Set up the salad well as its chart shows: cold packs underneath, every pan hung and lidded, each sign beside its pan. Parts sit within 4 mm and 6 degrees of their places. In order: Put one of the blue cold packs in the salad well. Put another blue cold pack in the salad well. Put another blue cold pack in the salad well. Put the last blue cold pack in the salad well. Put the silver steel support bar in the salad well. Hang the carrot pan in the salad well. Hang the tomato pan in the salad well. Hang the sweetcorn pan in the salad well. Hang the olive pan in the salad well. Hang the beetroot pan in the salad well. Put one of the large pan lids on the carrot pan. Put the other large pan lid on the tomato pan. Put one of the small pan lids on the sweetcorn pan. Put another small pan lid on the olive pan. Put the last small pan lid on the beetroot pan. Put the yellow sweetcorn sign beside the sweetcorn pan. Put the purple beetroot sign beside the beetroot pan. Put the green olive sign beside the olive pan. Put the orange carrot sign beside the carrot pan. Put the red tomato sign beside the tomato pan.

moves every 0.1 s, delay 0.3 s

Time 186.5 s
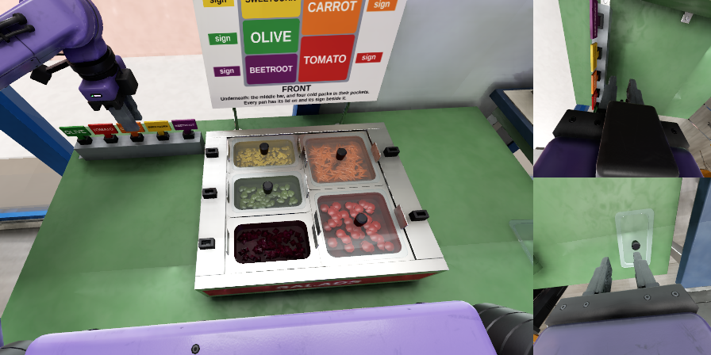C557 R655618289501600504600498508040e626582214 L428599350500600500506500400021e381555280 E496558

R502523498501501499500
hold
R500503500
hold
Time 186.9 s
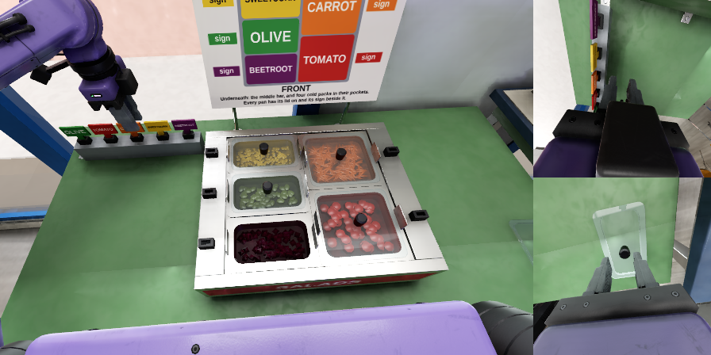C557 R660633287501600504600499502040e624587213 L428599350500600500506500400021e381555280 E496558

hold
R502504501
R504508502
R504513502
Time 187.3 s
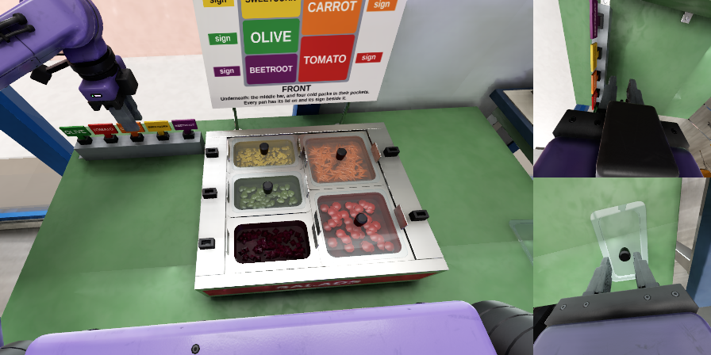C557 R661634287502600504600498501040e623589213 L428599350500600500506500400021e381555280 E496558

R504516502
R502516501
R501513500
hold
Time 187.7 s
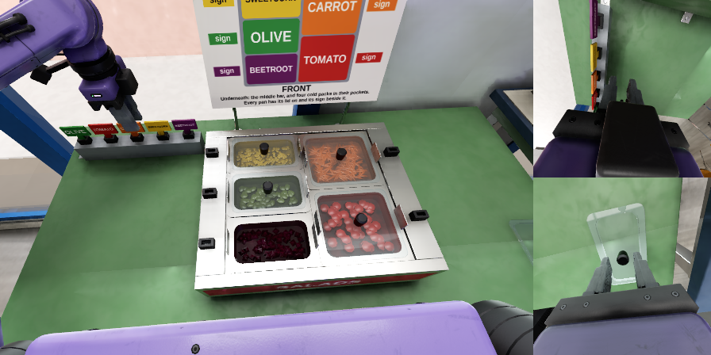C557 R662637288502600504600498501040e624589214 L428599350500600500506500400021e381555280 E496558

R500503499
hold
R500500500500499500500
R500500500500499500460
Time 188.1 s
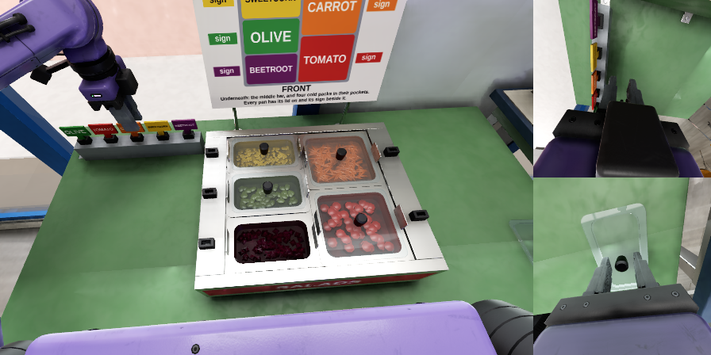C557 R662642288502600504600498501040e623591214 L428599350500600500506500400021e381555280 E496558

hold
hold
hold
hold
hold
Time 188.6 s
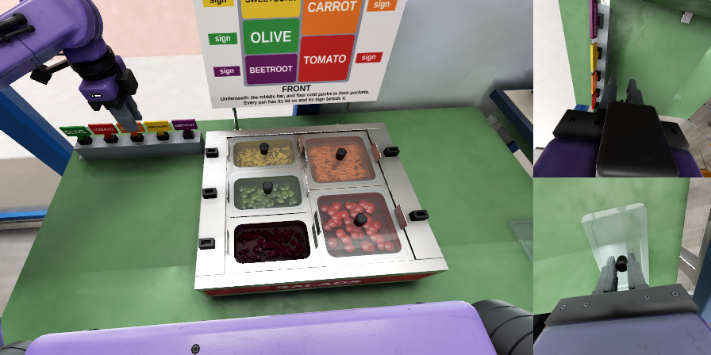C557 R662642288502600504600498502021e623591214 L428599350500600500506500400021e381555280 E496558

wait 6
R499495500
R498489501
R497480502
R495474502
R490472504500499500500
R484474506500498500500
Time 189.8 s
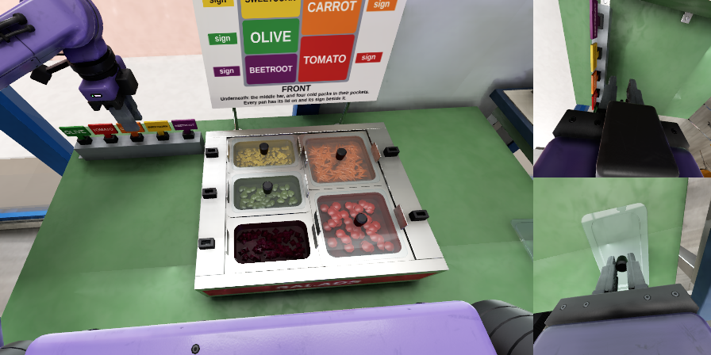C557 R662640288502600504600498502021e623590214 L428599350500600500506500400021e381555280 E496558

R479478509500497500500
R475481511499496500500
R473485512499495500500
R471487512500495500500
